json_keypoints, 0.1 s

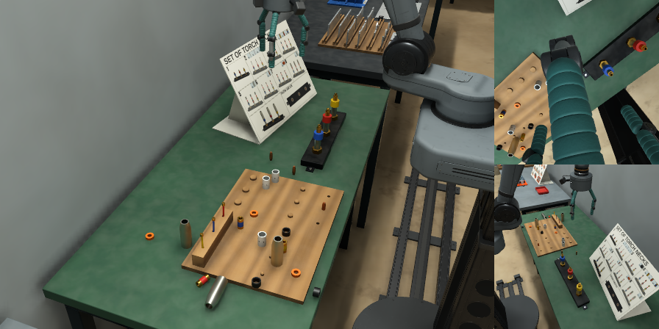R 552 -82 337, 0 0 -100, 3 -100 0, 116. Base. Camera 165 1161 892, 29 -76 -58, -93 -36 0
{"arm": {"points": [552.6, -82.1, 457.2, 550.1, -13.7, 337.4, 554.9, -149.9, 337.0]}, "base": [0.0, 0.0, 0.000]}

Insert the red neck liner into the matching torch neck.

{"arm": {"points": [555.1, -32.9, 430.2, 548.6, 15.2, 310.3, 561.2, -80.4, 310.1]}}
